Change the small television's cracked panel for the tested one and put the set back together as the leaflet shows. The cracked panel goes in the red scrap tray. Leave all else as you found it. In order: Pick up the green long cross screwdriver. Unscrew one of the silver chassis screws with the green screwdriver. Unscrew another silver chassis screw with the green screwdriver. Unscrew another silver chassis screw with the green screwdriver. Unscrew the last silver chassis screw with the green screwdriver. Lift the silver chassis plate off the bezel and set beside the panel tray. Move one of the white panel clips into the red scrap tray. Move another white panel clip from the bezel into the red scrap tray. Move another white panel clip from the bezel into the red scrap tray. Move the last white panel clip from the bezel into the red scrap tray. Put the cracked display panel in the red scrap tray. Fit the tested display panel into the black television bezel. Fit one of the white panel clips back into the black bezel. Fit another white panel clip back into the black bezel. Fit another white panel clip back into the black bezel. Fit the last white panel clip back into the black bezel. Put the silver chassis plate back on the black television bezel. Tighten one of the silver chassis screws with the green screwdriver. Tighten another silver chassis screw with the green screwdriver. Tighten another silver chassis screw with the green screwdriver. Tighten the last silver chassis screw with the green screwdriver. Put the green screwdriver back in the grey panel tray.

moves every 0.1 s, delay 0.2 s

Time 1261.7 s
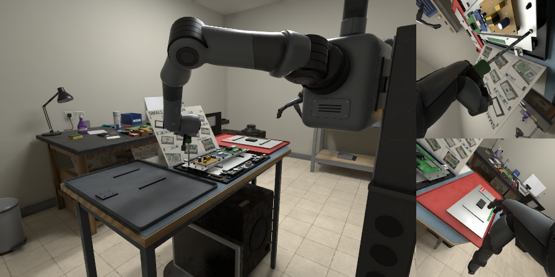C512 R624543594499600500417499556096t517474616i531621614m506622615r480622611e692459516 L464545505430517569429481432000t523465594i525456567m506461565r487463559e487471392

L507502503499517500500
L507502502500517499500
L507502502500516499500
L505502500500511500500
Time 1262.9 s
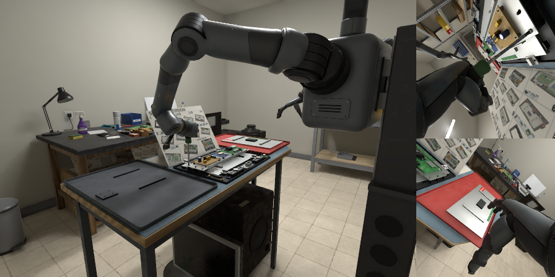C512 R624543594499600500417499556096t517474616i531621614m506622615r480622611e692459516 L471546509473518595405480477000t523465594i525456567m506461565r487463559e488464407

L508502498500518500500
L507502498500518499500
L507502499500517499500
L505502499500511500500
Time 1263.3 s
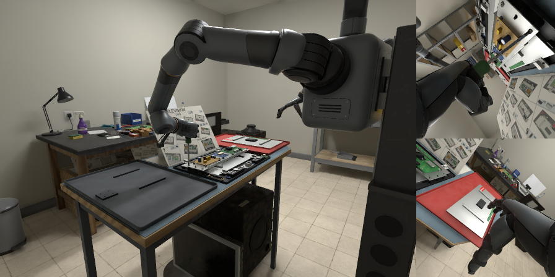C512 R624543594499600500417499556096t517474616i531621614m506622615r480622611e692459516 L476546510498518598402480502000t523465594i525456567m506462565r487463559e489466414

hold
hold
hold
L503502498500508499500
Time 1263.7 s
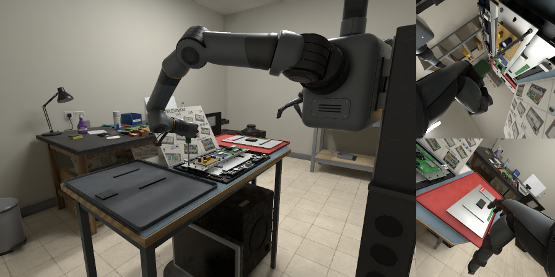C512 R624543594499600500417499556096t517474616i531621614m506622615r480622611e692459516 L478546510511519598403480514000t523465594i525456567m506462565r487463559e489468419

L507502498500515499500
L508502497500518500500
L507502496500518500500
L507502494501518499500
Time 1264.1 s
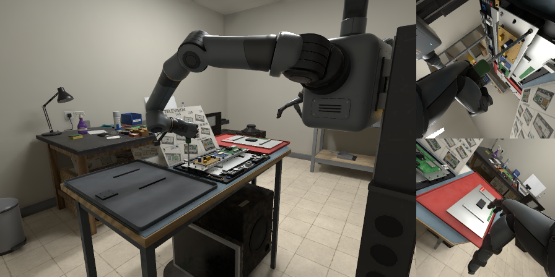C512 R624543594499600500417499556096t517474616i531621614m506622615r480622611e692459516 L480546509524518595406480527000t523465594i525456567m506462565r487463559e490471422

L508501493501518499500
L507502493500518500500
L505502495500517500500
L503502496500511499500
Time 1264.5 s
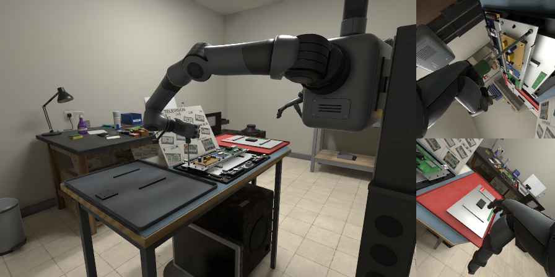C512 R624543594499600500417499556096t517474616i531621614m506622615r480622611e692459516 L485546507547518586416480550000t523465594i525457567m506462565r487463559e492477429

hold
hold
hold
L499500501499498499500
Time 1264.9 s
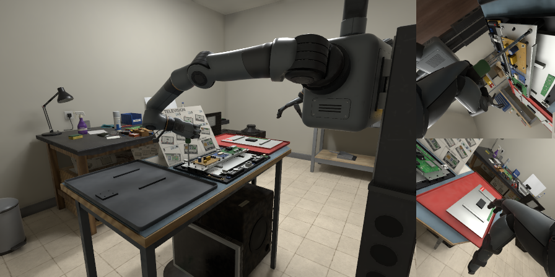C512 R625543594499600500417499556096t517474616i531621614m506622615r480622611e692459516 L486546506557519580423480560000t523465594i525457567m506462565r487463559e495482435

L499498503498496499500
L498495503499496500500
L498493502500496500500
L496492502500491500500m500497500r500499500
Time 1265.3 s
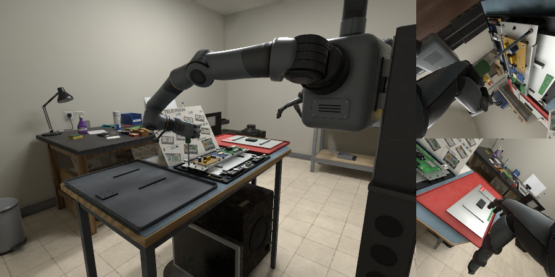C512 R624543595499600499417499556096t517474616i531621614m506622615r480622611e692459516 L486546507554519582420482557000t523465594i525456567m506462565r487463559e495481434

L495496502499485501500m500495500
L493498503499482501500m500495501r500499499
L492499504500481500500m500496499r500498498
L491500503500481500500m500497497r500498497
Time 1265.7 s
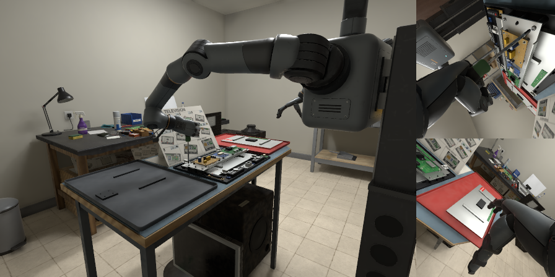C512 R624543594499600500417499556096t517474616i531621614m506622615r480622611e692459516 L483543509539519590411481543000t523465594i525456568m506459566r487463560e492475429

L492500502499481500500m500499494
L492500501499481500500
L492500501500481500500m500502497r500500499
L492499501500481500500m500503496
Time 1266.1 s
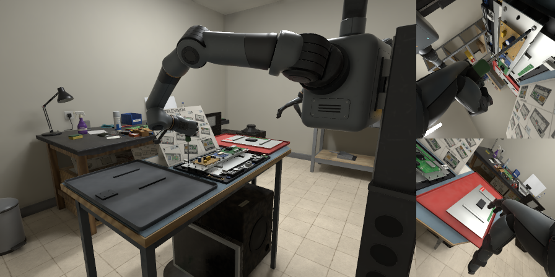C512 R624543594499600500417499556096t517474616i531621614m506622615r480622611e692459516 L478544510512520597403482515000t523465594i525456567m506458567r487462560e490468420

L492500500500481500500m500504495r500500499
L491500500500481500500m500503494
L491500499499481500500m500501493
L492500498499482500500m500499493r500499499
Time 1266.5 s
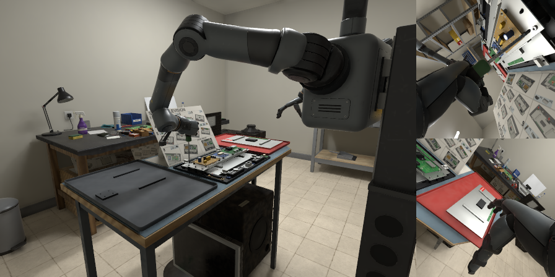C512 R624543594499600500417499556096t517474616i531621614m506622615r480622611e692459516 L473544511483519597403482486000t523465594i525456567m506461566r487463560e489464412

L492500497500482500500
L492500496500481500500
L493499496500481500500
L493499496500481500500
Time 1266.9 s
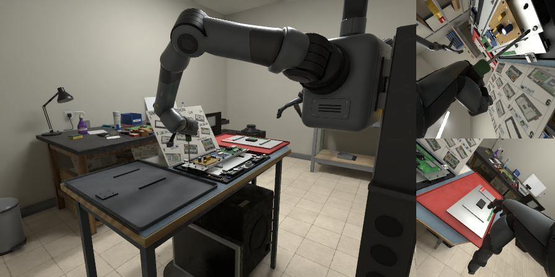C512 R624543594499600500417499556096t517474616i531621614m506622615r480622611e692459516 L468544509456520588410482460000t523465594i525457567m506461565r487463559e488463404

L493500495500481500500
L494500494500481500500
L494499494501483500500
L495499496501490500500
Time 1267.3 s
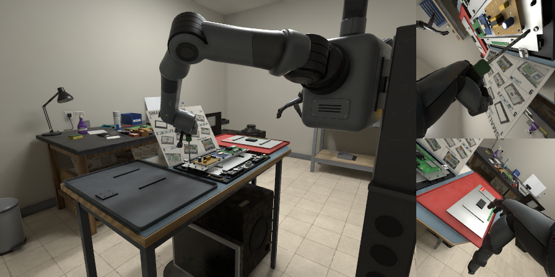C512 R624543594499600500417499556096t517474616i531621614m506622615r480622611e692459516 L464544507433520571426481435000t523465594i525456567m506461565r487463559e487468394

L498499498500496501500
hold
hold
L498500498501493500500
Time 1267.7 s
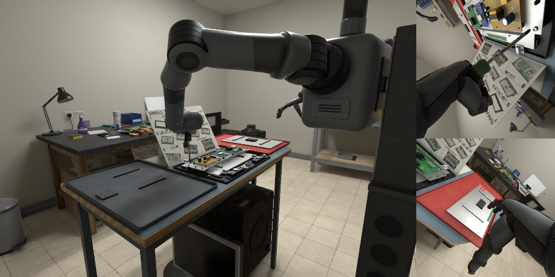C512 R624543594499600500417499556096t517474616i531621614m506622615r480622611e692459516 L462544505424520562435481426000t523465594i525456567m506461565r487463559e487473389

L496500494501485500500
L495501491500481500500
L495500491500480500500
L496500491500480500500
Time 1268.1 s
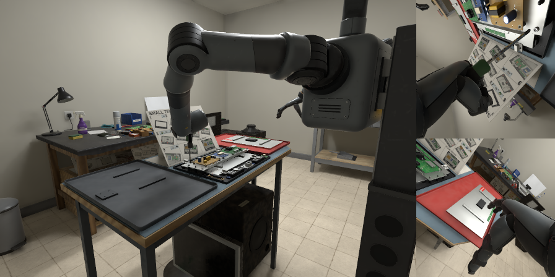C512 R624543594499600500417499556096t517474616i531621614m506622615r480622611e692459516 L461544503416520550446482418000t523465594i525456567m506461565r487463559e487475389

L497501492500480500500
L498501491499480500500e499501518
L498499491499480500500e499501518
L498498491500480501500e499503518
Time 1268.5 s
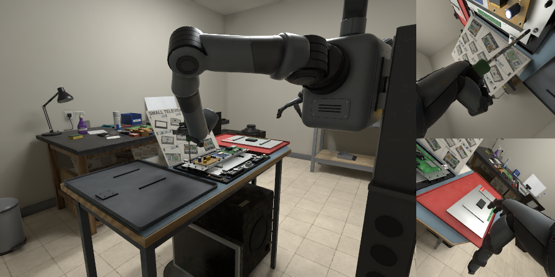C512 R624543594499600500417499556096t517474616i531621614m506622615r480622611e692459516 L459544498405520524472482406000t523465594i525456567m506461565r487463560e486475393

L499500490500480500500
L500500490500480500500
L500499491500480500500
L500498491500480500500
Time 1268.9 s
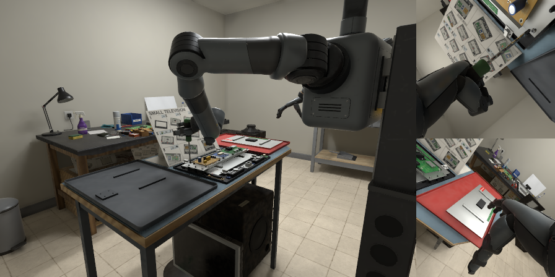C512 R624543594499600500417499556096t517474616i531621614m506622615r480622611e692458516 L458544492402520495501481402000t523465594i525456567m506461565r487463560e486477400

L501498491500481500500
L502499491500481501500e502507521
L503499492500480501500
L504499493501480500500
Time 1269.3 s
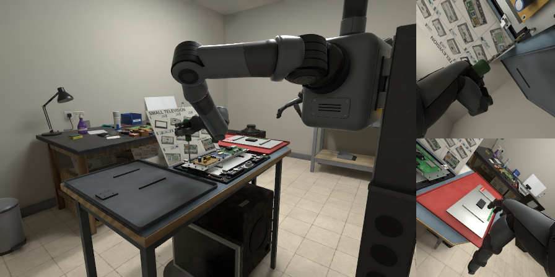C512 R624543594499600500417499556096t517474616i531621614m506622615r480622611e692458516 L458544487408520468529481406000t523465594i525456567m506461565r487463560e486481407

L504499492501480500500
L504499492500481500500
L505500492500481500500
L506500493500481500500
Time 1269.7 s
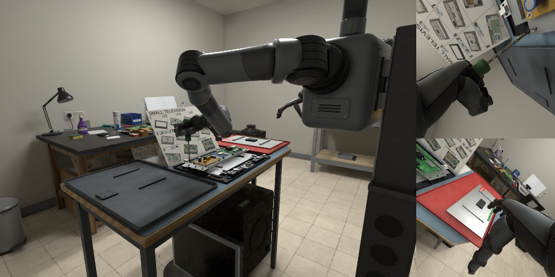C512 R624543594499600500417499556096t517474616i531621614m506622615r480622611e692459516 L460544482421520442555482419000t523465594i525456567m506461565r487463560e488485415

L506501494500481500500e507509518
L506501495500484500500e507503518
L505500496500487500500e506488519
L504500497500490500500e506481519
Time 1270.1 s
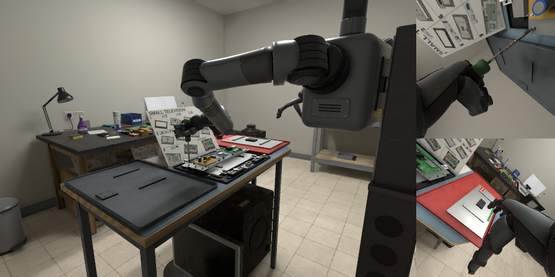C512 R624543594499600500417499556096t517474616i531621614m506622615r480622611e692459516 L464544479440520422575481437000t523465594i525456567m506461565r487463560e490489422

L503498498500492500500e505485515
Re501501500 Le503490508
hold
hold
